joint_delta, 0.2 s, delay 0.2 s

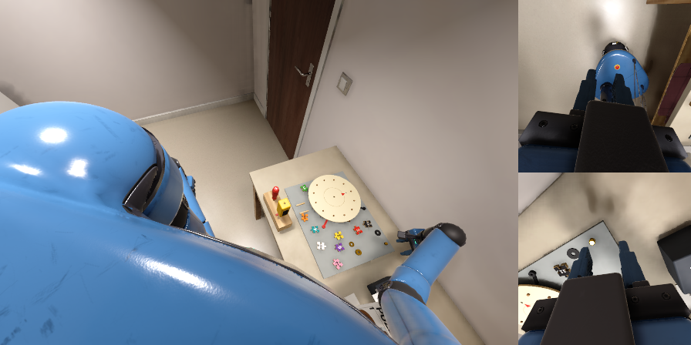R joints 24 23 64 0 -87 37, 526 -417 95, 0 0 -100, -88 -48 0, 41. L joints 61 -9 122 0 -113 -21, 220 468 194, 0 0 -100, 64 -77 0, 26. Torso joints 828. Base. Camera 88 35 938, 45 27 -85, 52 -86 0

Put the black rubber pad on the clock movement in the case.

R501501498500501499500 L500499502500500500500 B500499568
